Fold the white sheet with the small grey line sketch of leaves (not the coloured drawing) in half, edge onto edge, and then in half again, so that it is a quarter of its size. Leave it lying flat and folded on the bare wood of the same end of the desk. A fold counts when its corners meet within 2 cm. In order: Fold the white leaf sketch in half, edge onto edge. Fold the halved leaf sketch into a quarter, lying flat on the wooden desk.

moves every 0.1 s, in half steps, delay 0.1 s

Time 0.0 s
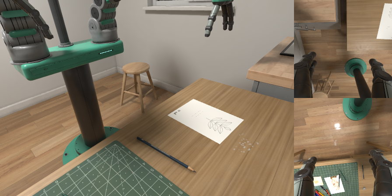C530 R421517356500600500575500566126t500425646i512574647m488574647e387419400 L568534431500600500425500434126t500575645i512426647m488426647e520448469

hold
Rt500498499i500503499m500503499
Rt500490494i500510495m500510495
Rt500481487i500520488m500520488
Rt500477483i500524484m500524484
Rt500482485i500520486m500520486
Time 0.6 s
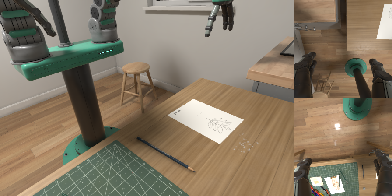C530 R421517356500600500575500566126t500412637i512587640m488587640e386419400 L568534431500600500425500434126t500575645i512426647m488426647e520448469

Rt500490491
hold
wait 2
Lt500502499i500498499m500498499
Lt500510494i500490495m500490495
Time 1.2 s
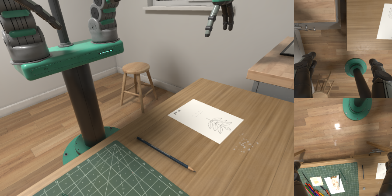C530 R421517356500600500575500566126t500398626i512602629m488602629e386419400 L568534431500600500425500434126t500575645i512426647m488426647e520448469

Lt500519488i500480489m500480489
Lt500523483i500476484m500476484
Lt500518485i500481486m500481486
hold
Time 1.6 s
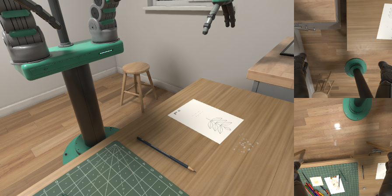C530 R421517356500600500575500566126t500398626i512602629m488602629e386419400 L568534431500600500425500434126t500596632i512405635m488405635e520448469

Lt500504496i500495496m500495496
hold
hold
R521510506500508498500 L501506488496506498500
R551526513499522494500 L501518468489514495500
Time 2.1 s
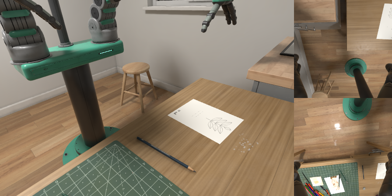C530 R421517356500600500575500566126t500398626i512602629m488602629e386419400 L568534431500600500425500434126t500602626i512398629m488398629e520448469

R570536519499532492500 L502526456485518493500
R576538521499536492500 L502526454485520493500
R580538521499536492500 L504526453485520493500
R578542521499536492500 L502528454483520494500
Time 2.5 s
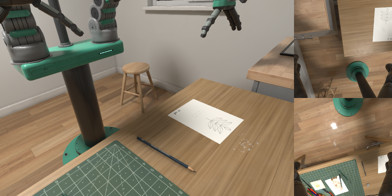C530 R434524359504600499587497549126t500398626i512602629m488602629e396422401 L569538423503600491417498444126t500602626i512398629m488398629e520450467

R578544521499536490500 L502528454483520494500
R580544521499536490500 L502528454483520494500
R578544521497534490500 L501530452483520494500
R580546521497534490500 L503528451483520494500
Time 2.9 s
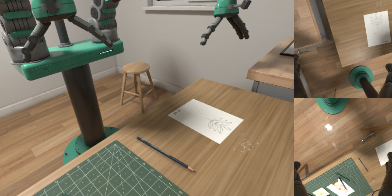C530 R451533364508600498597492525126t500398626i512602629m488602629e409428403 L569544413505598480410496457126t500602626i512398629m488398629e520454465

R578550523499536490500 L504528453483520494500
R578554521499536488500 L504526453483520492500
R578556523497534490500 L503526451483520492500
R578556523497534490500 L503526451483520494500
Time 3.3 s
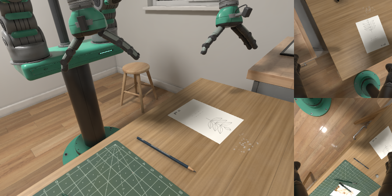C530 R468544368513599494599487500126t500398626i512602628m488602629e422435407 L570550402506595468404496471126t500602626i512398629m488398629e522459463

R580560523499536490500 L503526451483520494500
R578564521499536490500 L504528453483520494500
R578564521497534488500 L504528453483520494500
R580566521497534488500 L504528453483520492500
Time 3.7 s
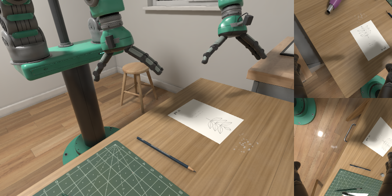C530 R484556373516598490595482474126t500398626i512603628m488603628e437446411 L570555392504590457401498486126t500602626i512398629m488398629e525466461

R580570523499536490500 L503528451483520492500
R580570521499536490500 L503528451483520494500
R578572521499534490500 L504530453483520494500
R580572521497534488500 L503528451483520494500
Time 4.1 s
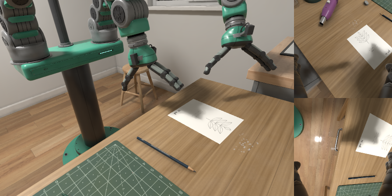C530 R501571377518597484584476451126t500398626i512603628m488603628e452460417 L571561381501585447400502501126t500602626i512398629m488398629e528476457

R578574521497534488500 L505524451483520494500
R580576523499534488500 L504530453483520494500
R560556518499526490500 L501522466487514493500
R529528511 L498508484492506497500
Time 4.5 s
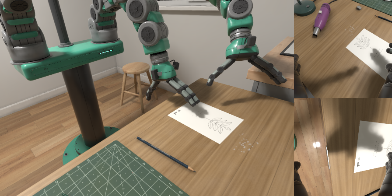C530 R517586381519596478567471432126t500398626i512603628m488603628e462478421 L572567371496579438402507516126t500602626i512398629m488398629e531488453

R508506503 L498504496
hold
R502500500502500498500
hold
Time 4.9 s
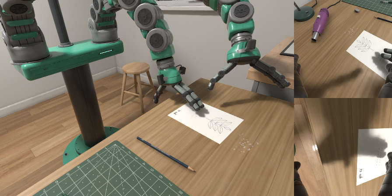C530 R521589383520595477563469429126t500398626i512603628m488603628e464482421 L572568368495576436402509518126t500602626i512398629m488398629e531491452

hold
hold
L502502502
hold
hold
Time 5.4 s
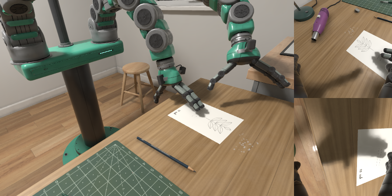C530 R521589383521595477563469429126t500398626i512603628m488603628e464482421 L572568369495576436402509518126t500602626i512398629m488398629e531491453

hold
R496514498 L493506495
R494528497 L485514489
R494530497 L483518486
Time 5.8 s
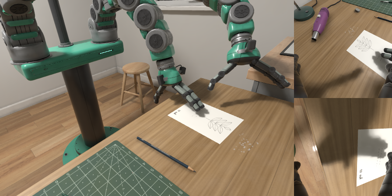C530 R521590383521595477563469429126t500398626i512603628m488603628e464483421 L572568369495576435402509518126t500602626i512398629m488398629e531491452

R496522500 L485516485
R487510511 L485514485
R474506525m500498502 L485514485
R465504533i500497502m500497502 L485514485
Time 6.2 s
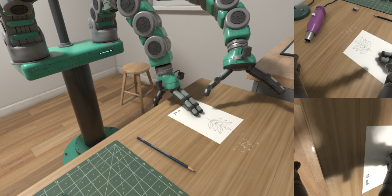C530 R519594383521595477563468429126t500398626i512604627m488604627e464485421 L568572366495576436402509518126t500602626i512398629m488398629e529493450

R460504542m500496503 L483516486
R452502547i500497503 L483516486
R451504551i500497502 L483516488
R452504549m500497502 L485516487
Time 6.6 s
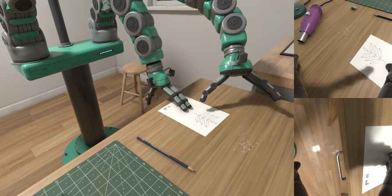C530 R511594391523594476562467429126t500398626i512603628m488603628e463480431 L565575363495576436402509518126t500602626i512398629m488398629e527494447

R456504542 L485516487
R463504536i500497502 L485516485
R472506527 L487514487500500500500
R484506518 L491510493
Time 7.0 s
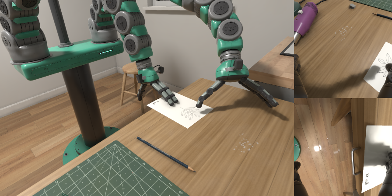C530 R503594399523594476562467429126t500398626i512602629m488602629e461475439 L561579360495576436402509518126t500602626i512398629m488398629e526496445

hold
hold
hold
hold
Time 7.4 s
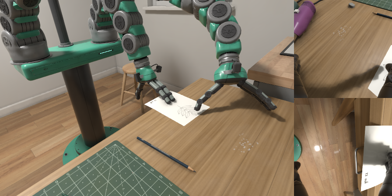C530 R501594401522594476562467429126t500398626i512602629m488602629e460475441 L560580359495576436402509518126t500602626i512398629m488398629e525497444

Rm500499501
L500500498
Ri500499501
L498500498
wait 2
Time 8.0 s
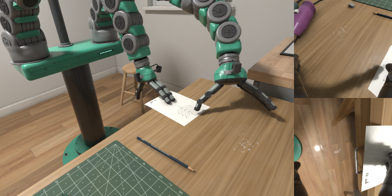C530 R501594402522594476562467429126t500398626i512603628m488603628e460475441 L560580358495576436402509518126t500602626i512398629m488398629e525497444

R496506500502500504500
Ri500497502 L500506500
L500516498
R496502500500500502500 L500522496
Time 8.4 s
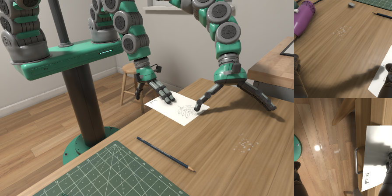C530 R501594402522594476563467429126t500398626i512603628m488603628e460475441 L560581358495576436402509518126t500602626i512398629m488398629e525497444

R496496504498500498500 L500520498
R486498519493502493500 L500514498
R468506539487502489500m500500499
R455514554483500488500i500502499m500501499
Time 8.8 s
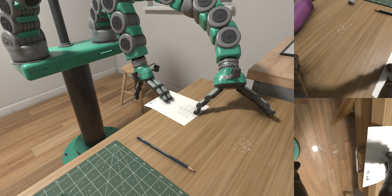C530 R499594404526592472561462430126t500398626i512600630m488601630e459474444 L560584358494576436402507518126t500603625i512398629m488398629e525501443

R449518559481500486500i500503498 L500506500
R458532546480500484500e494538561
R478552522478500482500e514568541
R502558498478500482500e526582516 Lt500499501
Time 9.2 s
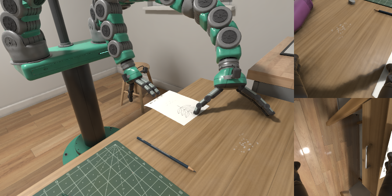C530 R490600414536584460556446436126t500398625i512602629m488602629e457478456 L560584358493577436402507518126t500603625i512398629m488398629e525501443

R516550480478500484500e529578491
R529530467485500487500e523556486 L500506498
R529512463e515530489
R525492469e505502489
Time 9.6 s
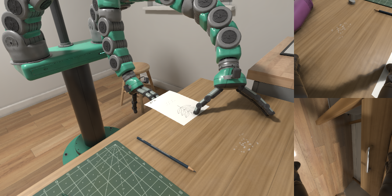C530 R494609409544575451550434444126t500398625i512602629m488602629e462493456 L560584358493577436402507518126t500603625i512398629m488398629e525501443

R518470480498500498500e495476494 Lt500498501
R515448487500500500500
R513430487507500505500
R514422483511500509500
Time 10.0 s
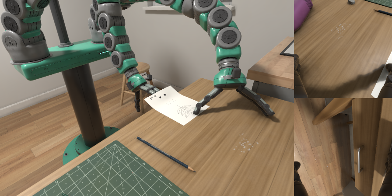C530 R498601405544575451550434444126t500398625i512602629m488602629e461489455 L559584358493577436402506519126t500602625i512398629m488398629e525501443

R524418476511500509500 L502504500499500494500
R531426465511500509500
R540432454511500509500
R545446448511500511500
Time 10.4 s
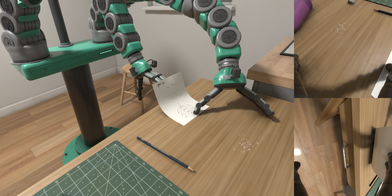C530 R503585399539582457554442439126t500398625i512602629m488602629e457474453 L559584358493577436402507519126t500602626i512398629m488398629e525501443

R545468448511500511500 L502506498t500500501
R540496452511500509500
R532520461511500507500
R522534474508498503500
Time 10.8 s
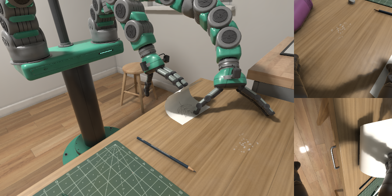C530 R512580389531587462558451435126t500398626i512602628m488602629e457474448 L560584358493577436402507518126t500603625i512398629m488398629e525501443

R515538487 L500506500t500498501
R505528493
R504512498
R502504500
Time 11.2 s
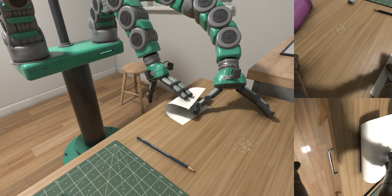C530 R514586386531588465559453434126t500398626i512602628m488602629e459480441 L559584358493577436402507519126t500602625i512398629m488398629e525501443

hold
hold
R495504494
R491506487
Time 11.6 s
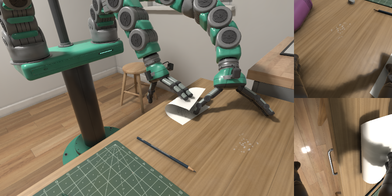C530 R514586386531588465558453434126t500398626i512602628m488602629e459480440 L559584358493577436402507518126t500602625i512398629m488398629e525501443

R486508483
R486510483
R491506489
R497502494
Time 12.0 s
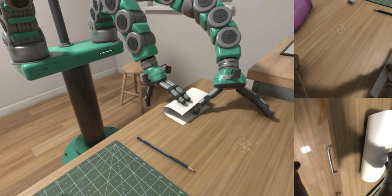C530 R511588383531588465558453434126t500398626i512602628m488602629e459480437 L559584358493577436402506518126t500602625i512398629m488398629e525501443

R500500500
hold
Lt500499501
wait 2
R500500498 L507496493
R500502496 L515488489
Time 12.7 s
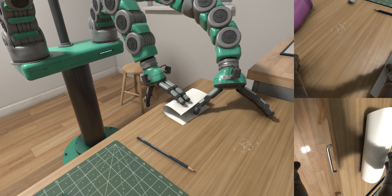C530 R511588383531588465559453434126t500398626i512602628m488602629e459480437 L559584358493577436402507518126t500602625i512398629m488398629e525501443

R503504494 L530482479
R507508491 L540482474
R507516487 L534480481t500501500
R505524487 L521478492t500501499
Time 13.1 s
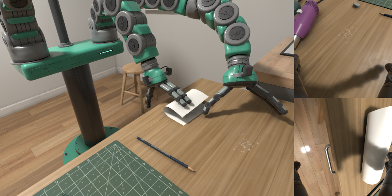C530 R512589381531588465558453434126t500398626i512602628m488602629e459481436 L566580354495577437402509519126t500601626i512398629m488398629e527506441

R503528494502500502500 L507482505
R502528498 L497482512
R502526500504500502500 L490488517
R500524502 L486498517
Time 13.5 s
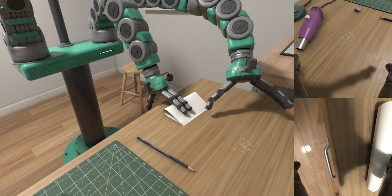C530 R512595380530589466559455433126t500398626i512602628m488602629e459486433 L567577355495576436402509518126t500602625i512398629m488398629e528504442

R500514502502500502500 L493496511
hold
Ri500499501
L500500500
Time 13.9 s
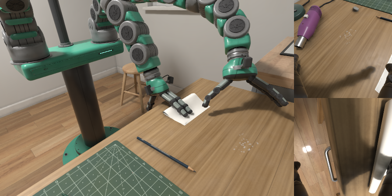C530 R513597380529589466559455433126t500398626i512603628m488603628e460488431 L565576357495576436402509519126t500602625i512398629m488398629e527500444

Ri500498501
hold
Ri500498501 L494506505
R496506500m500499501 L484520518
R496506500i500499501m500499501 L478528522
L480530518
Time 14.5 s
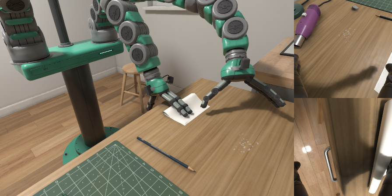C530 R513597380530589466559455433126t500398626i512602628m488603628e460488431 L564578358495576436402509518126t500602625i512398629m488398629e527499444

L489524507
Rm500498502 L494522503
R498496500 L496518500
R498480500i500497502m500497502
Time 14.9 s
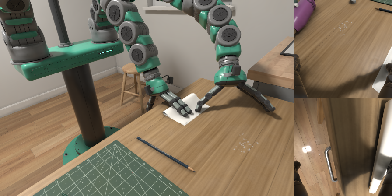C530 R513597380530589466559455433126t500398626i512603628m488604628e460488431 L561583361495576436402509518126t500602625i512398629m488398629e526499445

R495464513504500502500
R490452539505500506500i500501500m500500499
R484456560507500505500i500502499m500502499
R481478570505500506500i500501499
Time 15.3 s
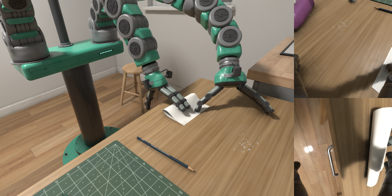C530 R511591384528590468560457432126t500398626i512601629m488600630e459482435 L561584361493577436402506518126t500602625i512398629m488398629e527500445

R481510558505502506500
R491532533
R495538513
R496530504
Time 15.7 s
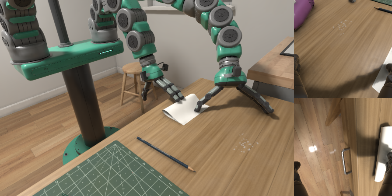C530 R508591395526592471560461431126t500398626i512602629m488603629e460479443 L561584361493577436402506518126t500602625i512398629m488398629e527500445

R496522502
R498518502
R500502504
R502478504m500498501
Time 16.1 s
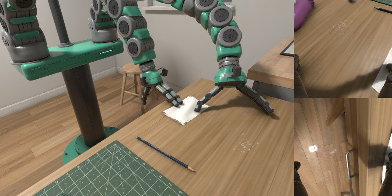C530 R508596395526592470560460431126t500398626i512603628m488604627e461483443 L561584361493577436402506518126t500602625i512398629m488398629e527500445

R521462512
R549470534
R556492543e510512517
R531514527
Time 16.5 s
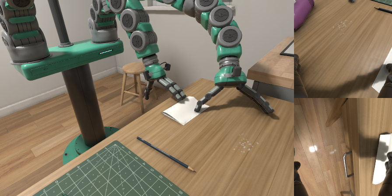C530 R513591399526592470560461431126t500398626i512602629m488601629e460481447 L561584361493577436402506518126t500602625i512398629m488398629e527500445

R509526509
R500526502
R498520502
R496516502
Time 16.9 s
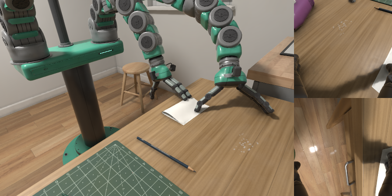C530 R516595403525592470560461431126t500398626i512602629m488601629e462485447 L561584361493577436402506518126t500602625i512398629m488398629e527500445

R496504500
R494482497 Lt500500501
R482464480
R455464454
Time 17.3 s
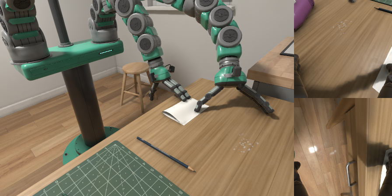C530 R516595403526592470560460431126t500398626i512602629m488602629e462484448 L561584361493577436402506518126t500602625i512398629m488398629e527500445

R434478436m500501499
R423498431
R436512444 Lt500498502
R467522471 Lt500497502
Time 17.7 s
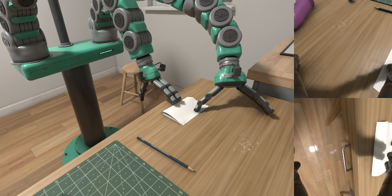C530 R503590391526592471560461430126t500398626i512602629m488601629e459474437 L561584361493577436402506518126t500604625i512398629m488398629e527500445

R489526493
R496524502
R496520504 Lt500497502
R496518504
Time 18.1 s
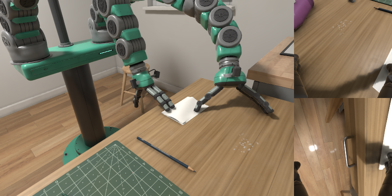C530 R499595388526592471561461431126t500398626i512602629m488601629e459476432 L561584361493577436402506518126t500603625i512398629m488398629e527500445

R498508502
R500488500
R518474500508498497500
R551472503517494490500
